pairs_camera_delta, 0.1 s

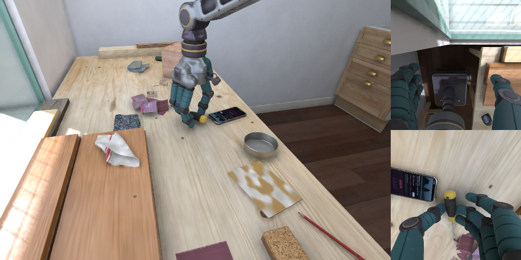R -10 -65 866, -2 81 58, -74 38 -56, 28, tips 0 -45 235, 37 41 237, 0 12 233, -37 10 232. L -261 378 -123, -2 82 57, -26 -56 79, 202, tips 0 120 232, 37 -117 234, 0 -117 234, -37 -117 234. Camera 480, 2 -82 -58

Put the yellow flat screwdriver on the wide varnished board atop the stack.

R: position x=+2 y=-14 z=-14 rotation rx=-0.1 ry=-0.2 rz=+0.2 grip=-15 thumb thumb_x=+0 thumb_y=+4 thumb_z=-1 index index_x=+0 index_y=+0 index_z=+0 middle middle_x=+0 middle_y=-13 middle_z=-5 ring ring_x=+0 ring_y=-12 ring_z=-5 | L: position x=+0 y=+0 z=+0 rotation rx=+0.1 ry=-0.1 rz=+0.1
